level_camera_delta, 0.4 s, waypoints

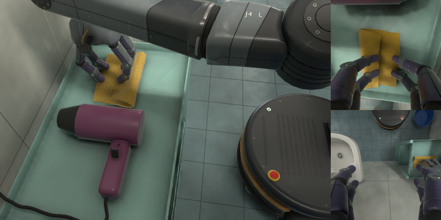R -24 233 801, 0 100 0, -15 0 -99, 151, tips 22 -87 176, 22 87 176, -22 87 176, -22 -87 176. L -138 530 510, 10 99 -3, -99 10 13, 31, tips 22 24 175, 22 -26 176, -22 -25 176, -22 24 175. Camera 1356, -1 81 59, 100 1 0

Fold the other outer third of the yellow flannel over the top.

R499500500 L505503498500499502530t500516501i500485500m500485500r500518501
